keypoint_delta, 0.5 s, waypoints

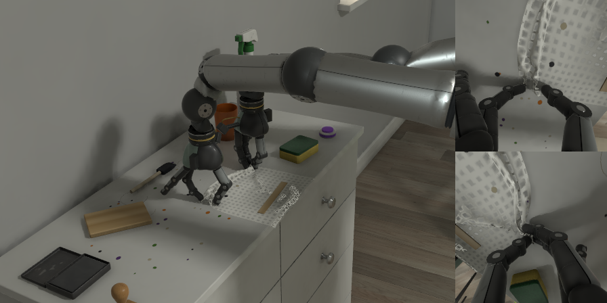R 24 756 1427, -1 100 0, -55 0 83, 0, tips 0 -7 145, 23 -5 144, 0 10 148, -23 86 142. L -90 760 1270, 0 100 0, 91 0 -42, 25, tips 0 26 143, 23 -99 132, 0 -16 142, -23 -100 132. Camera 776, -2 45 89, 100 5 0

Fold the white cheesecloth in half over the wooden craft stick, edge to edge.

R500500500t500508497i500500500m500489496r500502498 L500502500480499509517499493t500487499i500512509m500507501r500510508
